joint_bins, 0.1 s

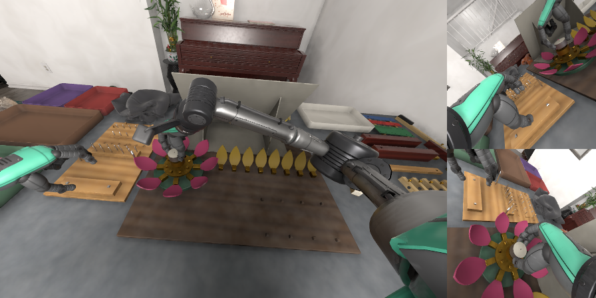R joints 76 34 -62 117 51 -83 42, 492 1 108, 0 0 -100, 86 52 0, 31, tips 15 25 124, 24 71 125, 6 70 125, -10 43 56, -22 42 51. L joints 103 94 -103 127 97 -19 -16, 491 239 96, 33 -26 -91, -71 57 -42, 58, tips 15 -10 124, 24 -84 125, 6 -83 126, -10 -41 66, -21 -39 60. Torso joints 182. Base. Camera 173 -26 429, 66 -25 -70, -29 -95 6

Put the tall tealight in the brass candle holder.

128 128 128 127 128 129 128 44 128 128 128 128 129 129 128 128 128 128 128 128 128 128 128 128 128 128 128 128 128 128 156 128 128 128 128 128 128 128 128 128 128 128 128 128 128 128 128 128 128 128
